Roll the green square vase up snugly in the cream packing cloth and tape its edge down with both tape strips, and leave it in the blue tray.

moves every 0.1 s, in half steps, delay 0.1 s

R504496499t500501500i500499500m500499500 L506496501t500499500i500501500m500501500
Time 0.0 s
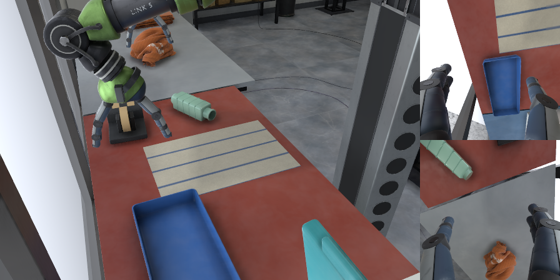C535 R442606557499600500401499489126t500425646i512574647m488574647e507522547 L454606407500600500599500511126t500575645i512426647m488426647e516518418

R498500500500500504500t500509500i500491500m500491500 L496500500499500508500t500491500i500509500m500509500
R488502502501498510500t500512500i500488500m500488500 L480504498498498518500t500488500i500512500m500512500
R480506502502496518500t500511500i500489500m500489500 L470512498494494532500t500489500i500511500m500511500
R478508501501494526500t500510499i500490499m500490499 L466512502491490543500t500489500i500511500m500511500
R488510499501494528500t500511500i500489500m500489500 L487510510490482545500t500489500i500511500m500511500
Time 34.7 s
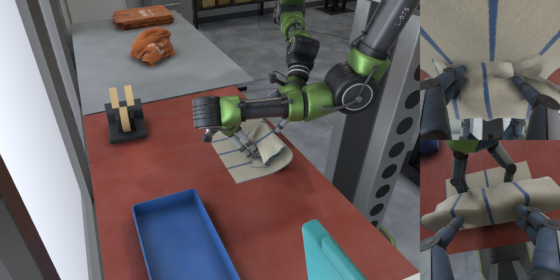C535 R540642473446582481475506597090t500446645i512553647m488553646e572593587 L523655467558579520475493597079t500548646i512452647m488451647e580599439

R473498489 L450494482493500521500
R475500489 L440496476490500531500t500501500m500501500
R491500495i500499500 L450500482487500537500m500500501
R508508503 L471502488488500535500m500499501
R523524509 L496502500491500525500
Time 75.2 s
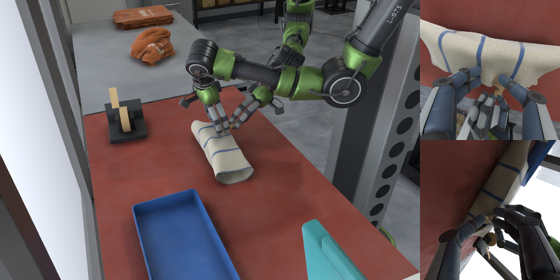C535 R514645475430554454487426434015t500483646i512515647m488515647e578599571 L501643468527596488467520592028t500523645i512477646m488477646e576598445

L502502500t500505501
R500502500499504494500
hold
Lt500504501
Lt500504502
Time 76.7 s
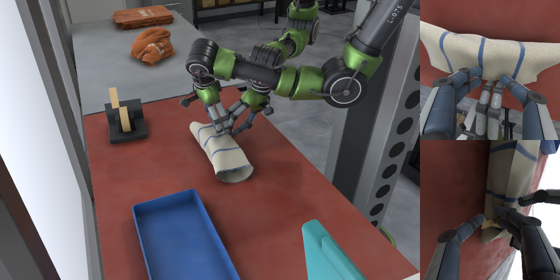C535 R511651476438573472439433458017t500483646i512515647m488520648e578602559 L501642468527596489467520592031t500525646i512477646m488477646e576598445

R490514503496524481500t500501499i500499499m500495498
R490516503498520482500t500504498i500497499m500492498 Lt500501500
R492516501500516484500t500505497i500497498m500491498 Lt500500499
R494516501502512486500
R494518501t500503499 Lt500499500
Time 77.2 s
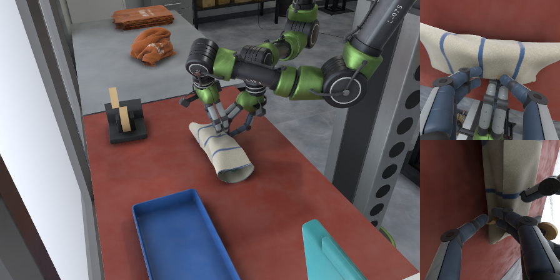C535 R510653476444580480425441471006t500489644i512510646m488515646e576603554 L501642468526596489467520592031t500526645i512477646m488477646e576598445

R496514500i500499500
R498514500t500498503i500501502m500500502
Ri500501502m500499502
Rt500496501i500503501m500503501 Lt500499500
Rt500503499i500498500m500499500
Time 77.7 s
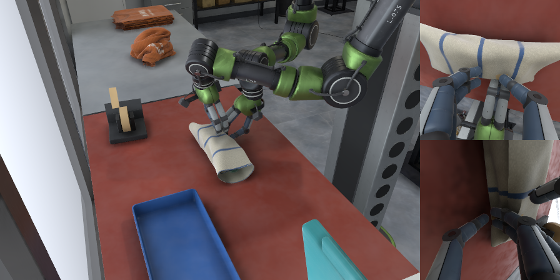C535 R509656476446582481423443472004t500489645i512509646m488511646e575603552 L501642468526596489466520592031t500525645i512477646m488477646e576598445

R502500500t500506498i500496499m500497499 L502500500500500500500
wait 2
Ri500498499
Rt500501500m500499500
Rt500495502i500504501m500502501
R500500498 Lt500499501
hold
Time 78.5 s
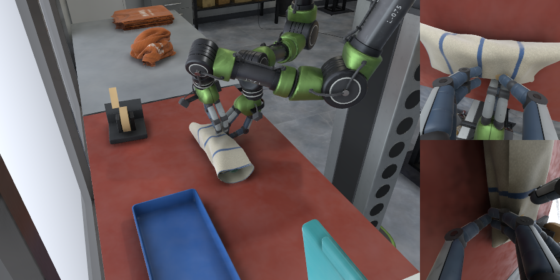C535 R509656476446582481423443472000t500494644i512505645m488508645e575603552 L501642468527596489466520592030t500524645i512477646m488477646e576598445

hold
Ri500502501m500501501 L502500498
Ri500503501
Rm500501501
Ri500503501 Lt500500499
R508494503t500493500i500510501m500508500 L502498498
R525484511500498500500t500491500i500514501m500512500 L504492497
R540466521500492502500i500515501m500512500 L505488495
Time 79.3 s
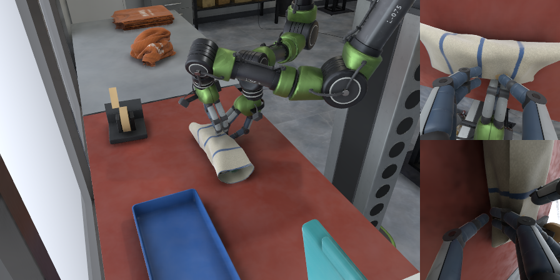C535 R509656476446582481423443472004t500488646i512510646m488510647e575603552 L501642468526596489466520592029t500524646i512477646m488477646e576598445

R540438533497478508500i500510500m500505500 L505492489
R527416546496462516500i500501500m500500499 L506500487
R505406557497448526500i500496500m500498500 L503506490
R484410565504444529500i500495500 L501508494
R465422568517444524500
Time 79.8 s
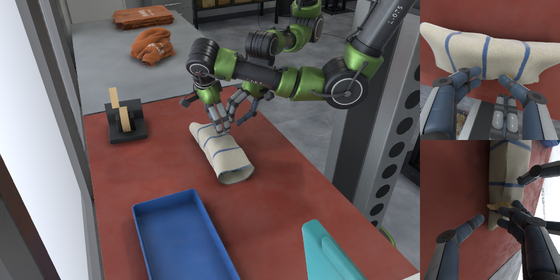C535 R515642483445577468435436459022t500481646i512521647m488519646e583600563 L502642466527596489466520592029t500524645i512477646m488477646e577598444

R456436565530448522500 L500494498t500494500i500506500m500506500
R450448562535450523500 L500472498t500489500i500511500m500511500
R446454558537450523500 L494458485504500502500t500489500i500511500m500511500
R441460553540450521500 L481460459509500505500t500495498i500504499m500504499
R432464548542450517500 L466476431517500508500t500499500i500501500m500501500
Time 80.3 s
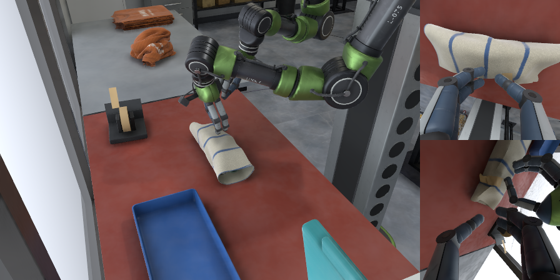C535 R505628497447574459470439427020t500481646i512518647m488518647e591599563 L501639465526596489466519592013t500515645i512485646m488485647e576598444

R420468541547450510500 L451494405523500513500t500495498i500503499m500504499
R407472535550450500500 L448506397523500513500t500485494i500512496m500512496
R389476531550448490500 L455510412519500512500t500475487i500520491m500520491
R374480529547448482500 L469508438513500508500t500504502i500498501m500498501
R362482525540446473500 L486504468507500505500t500503502i500499501m500499501
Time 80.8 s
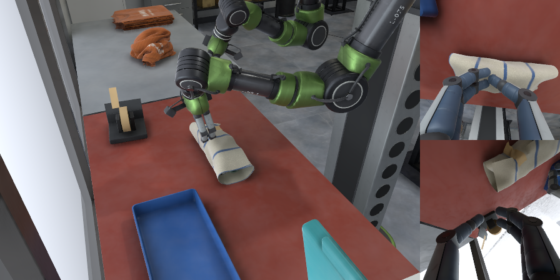C535 R487622506459585467507467406020t500481646i512518647m488518647e579603549 L491637447518598504465503594000t500502640i512495643m488495643e572596436

R356486522531446464500 Lt500511506i500494504m500494504
R350490520520450454500 Lt500506503m500496502
R349492518512450453500
R351492518505444462500
R352496520497436475500
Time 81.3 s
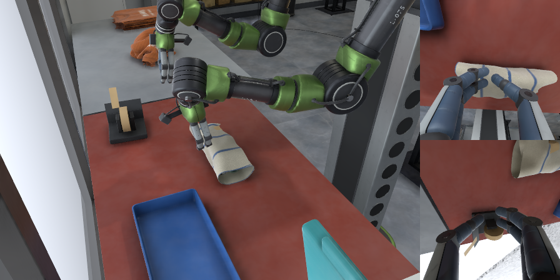C535 R456620511497597477538479410020t500481646i512518647m488518647e539598533 L489637443516598507465499594004t500511645i512490647m488490646e571596434

R358502527490430485500 L502498500
R363510533487430490500
R372518543485432492500
R388522545485440494500
R413522538484454496500
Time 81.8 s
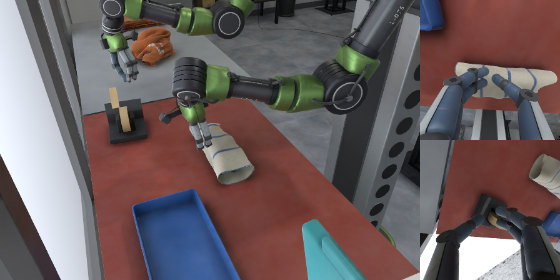C535 R425622517525594477573466441020t500481646i512518647m488518647e508581533 L489637443516598507465499594005t500512645i512490647m488489647e571596435

R442516527488470501500
R472508513
R492502503498494504500
hold
R502498498
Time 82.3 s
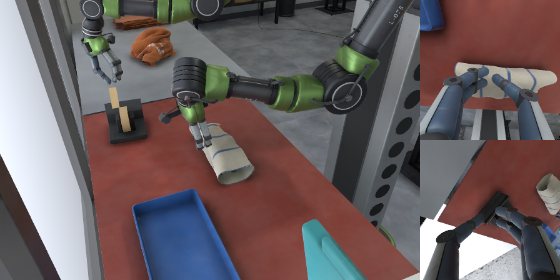C535 R413625523533592477584461462020t500481646i512518647m488518647e496569536 L489637443516598507465499594005t500512645i512490647m488489647e571596435

hold
hold
R505508493
R508516485
R511522479
R511524477
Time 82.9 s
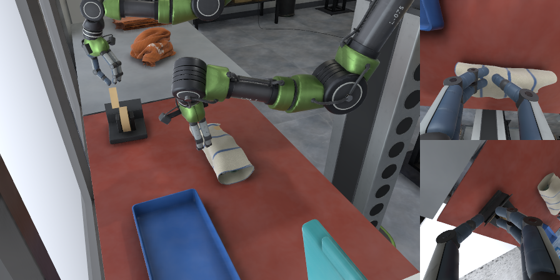C535 R413627522532592477584461462020t500481646i512518647m488518647e496569536 L489637443516598507465499594005t500512645i512490647m488489647e571596435

R509524479
R508520481
R506512487
hold
R502500498500500500500
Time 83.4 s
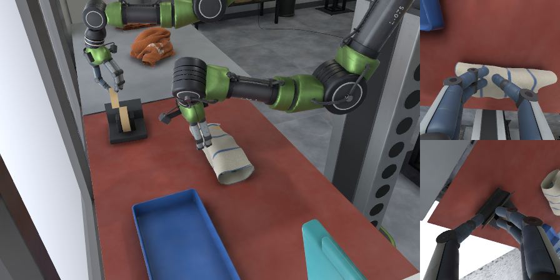C535 R414632517532592477584461462020t500481646i512518647m488518647e497570534 L489637443516598507465499594005t500512645i512490647m488489647e571596435

Rt500504500i500495500m500495500
Rt500505500i500494500
Rt500505500m500495500
Rt500505500i500494500m500494500
Rt500505500i500494500m500495500
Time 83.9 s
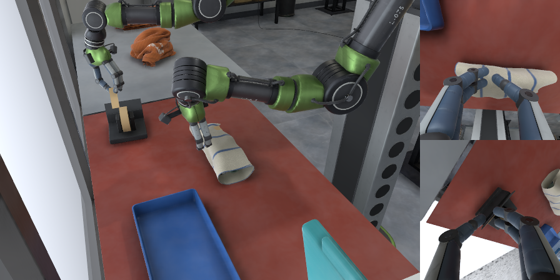C535 R414632517532592477584461462012t500485646i512513647m488514647e497570534 L489637443516598507465499594005t500512645i512490647m488489647e571596435

Rt500505500i500494500m500494500
Rt500505500i500494500m500494500
Rt500505500m500494500
Rt500505500i500493500m500494500
Rt500506499i500494499m500494499
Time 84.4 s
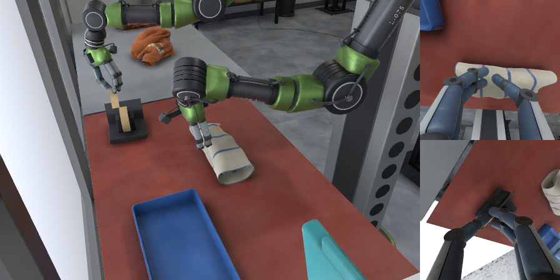C535 R414632517532592477584461462000t500491646i512506647m488507647e497570534 L489637443516598507465499594005t500512645i512490647m488489647e571596434

Rt500506500i500495499m500494499
Rt500504498m500496498
Rt500507497i500494497m500493497
Rt500508496i500492497m500491496
Ri500493497m500492497
R504496499504498502500
R509494493511494511500
R512492487517490522500
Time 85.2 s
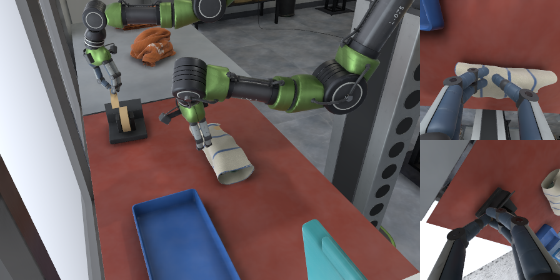C535 R414632517532592478584461462000t500494646i512502647m488505648e497570534 L489637443516598507465499594005t500512645i512490647m488489647e571596434

R516490482524484531500
R519488478532480536500
R521490474536478537500
R521492474540478535500
R521494474542480533500
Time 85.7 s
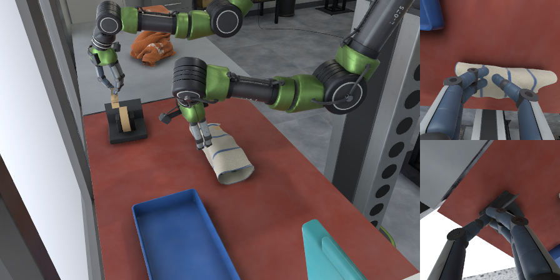C535 R416631514512599499594488468000t500494646i512502647m488504648e510582529 L489637443516598507465499594005t500512645i512490647m488489647e571596434

R519496474540482531500
R517498478537484525500
R515500480530486518500
R512498483521492513500
R512498487511496507500
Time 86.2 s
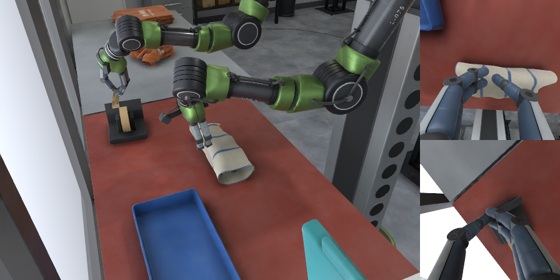C535 R419630510489596527597516482000t500494646i512502647m488504648e522589524 L489637443516598507465499594005t500512645i512490647m488489647e571596435

R509494491
R509494491
R511494489
R511492489
R511492491
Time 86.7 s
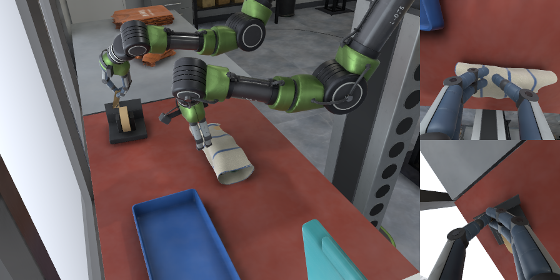C535 R421629507485594532597520484000t500494646i512502647m488505648e525590523 L489637443516598507465499594005t500512645i512490647m488489647e571596434

R509490493
R509490493
R507488495
R506486497
R506484497
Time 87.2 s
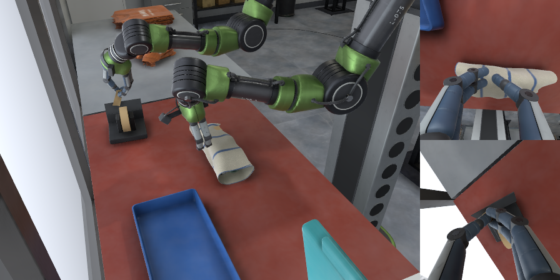C535 R423628505485594532597520484000t500494646i512502647m488505648e526590522 L489637443516598507465499594005t500512645i512490647m488489647e571596435

R506480499
R506474499
R504464499
R502458498
R502458500
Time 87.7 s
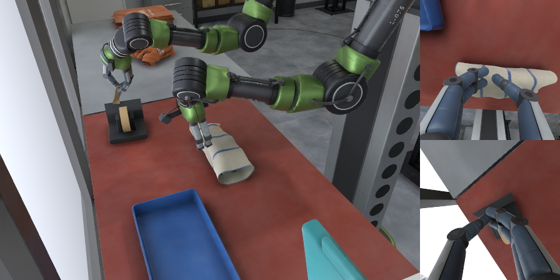C535 R424623505485594532597520484000t500494646i512502647m488505648e526590522 L489637443516598507465499594005t500512645i512490647m488489647e571596435

R502464500
hold
hold
hold
hold
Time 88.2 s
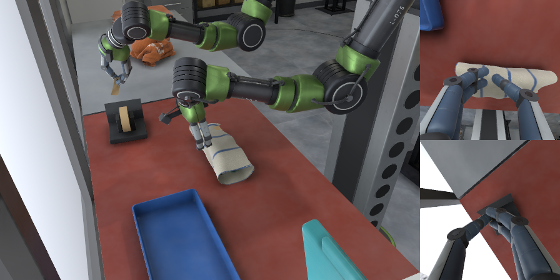C535 R424617505485594532597520484000t500494646i512502647m488505648e524590521 L489637443516598507465499594005t500512645i512490647m488489647e571596434

hold
hold
hold
hold
hold
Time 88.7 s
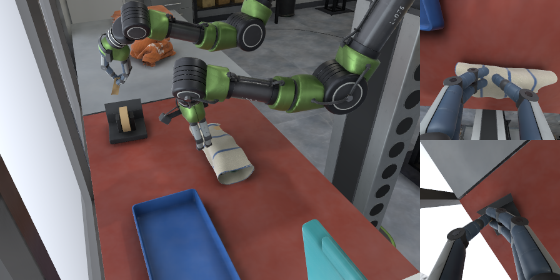C535 R424617505485594532597520484000t500494646i512502647m488505648e524590521 L489637443516598507465499594005t500512645i512490647m488489647e571596434

hold
hold
hold
hold
hold
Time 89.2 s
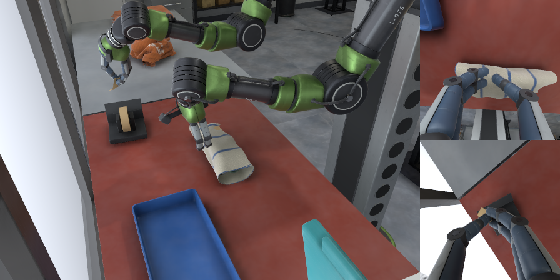C535 R424617505485594532597520484000t500494646i512502647m488505648e524590521 L489637443516598507465499594005t500512645i512490647m488489647e571596435

hold
hold
hold
hold
hold
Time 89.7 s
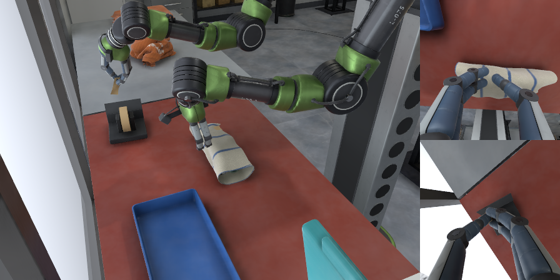C535 R424617505485594532597520484000t500494646i512502647m488505648e524590521 L489637443516598507465499594005t500512645i512490647m488489647e571596435

hold
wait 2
R506498501
R526498499493506507500 L504500500
R551498498486514514500 L504502500498502500500
R581500496477524521500
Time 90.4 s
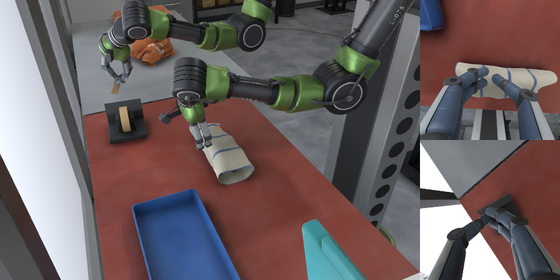C535 R425617505485594531596521483000t500494646i512502647m488505648e525590521 L489638443516598507465499594005t500512645i512490647m488489647e571596434

R603502497471532527500
R617502496464536528500
R624504495460538529500
R626504493456540527500
R626506491455540525500
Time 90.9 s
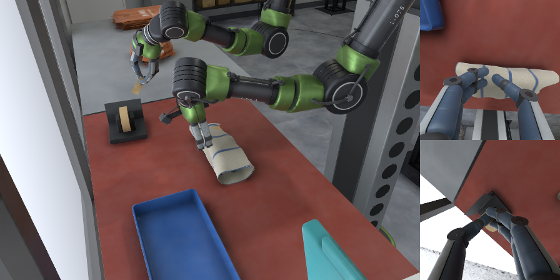C535 R446617503471595514584532456000t500494646i512502647m488504648e547600530 L489638443517598506466500594005t500512645i512490647m488489647e571596435

R625506485453540522500
R622508477451540522500
R619510466447540520500
R614512458445540517500
R607512449442540515500
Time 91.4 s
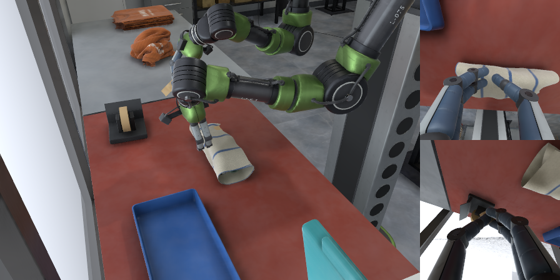C535 R472619499455589490560523423000t500494646i512502647m488503648e570604544 L489638443517598506466500594005t500512645i512490647m488489647e571596435

R598514438442538513500
R590518426440536511500
R581520415438532508500
R572522406439530507500
R565524397439526505500
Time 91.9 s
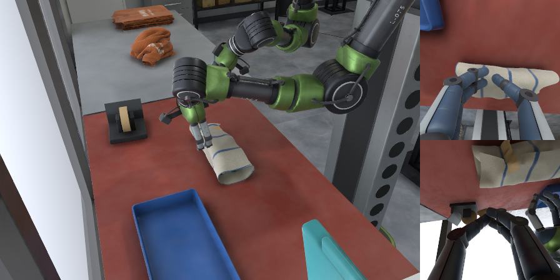C535 R493622484440573469535489407000t500494646i512502647m488503647e577602556 L489638443517598506466500594005t500512645i512490647m488489647e571596435

R560524393439524503500
R558524392439522501500
R553522400444518499500
R547520411448516500500
R537516428458510499500
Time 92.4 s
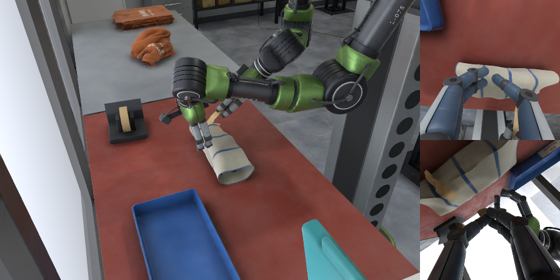C535 R506626462430553453518449416000t500494646i512502647m488503647e572603555 L489638443517598506466500594005t500512645i512490647m488489647e571596435

R529512447470506498500
R518506468482502498500
hold
hold
hold
